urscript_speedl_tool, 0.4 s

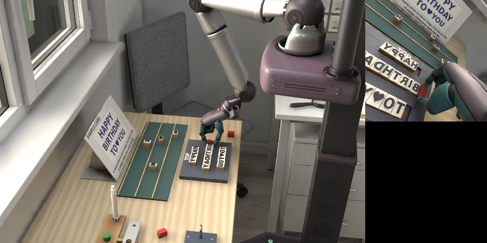R 103 957 1466, 0 100 0, -98 0 18, 11, tips 17 27 125, 16 62 125, 7 45 63, -10 43 56, -22 42 51. Base. Camera 986, 0 51 86, 100 0 0

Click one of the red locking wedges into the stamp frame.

speedl(in_tool([0.000, 0.001, -0.014, 0.00, 0.00, 0.00]), a=5)
rq_move(255)
set_thumb([-0.001, 0.004, -0.004])
set_index([0.000, -0.002, -0.004])
set_middle([0.000, 0.000, 0.000])
set_ring([0.000, 0.000, 0.000])
set_little([0.000, 0.000, 0.000])
set_base([0.000, 0.000, 0.000])
